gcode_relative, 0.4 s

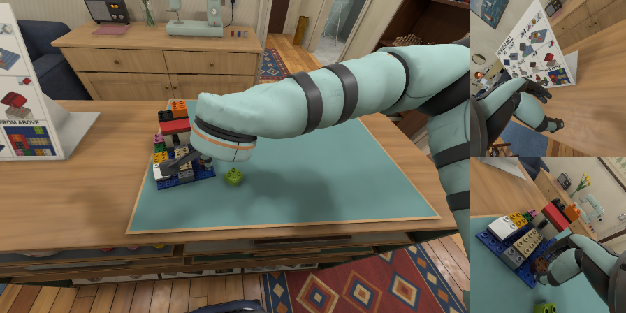R 499 5 41, 2 2 -100, 98 21 2, 29, tips 12 17 104, 19 60 106, 3 58 105. L 437 322 151, 0 0 -100, -77 -64 0, 44, tips 12 -11 104, 18 -67 105, 3 -67 105. Base. Head -9 32. Camera 251 -12 346, 63 -13 -77, -14 -99 5

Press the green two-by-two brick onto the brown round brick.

T1 G91 G1 X-0.4 Y0.3 Z17.7 A0.0 B0.0 C0.0 S48.3
T1 M100 (thumb) -0.1 -9.0 -0.1
T1 M100 (index) -1.0 9.6 0.0
T1 M100 (middle) 0.0 11.5 0.2
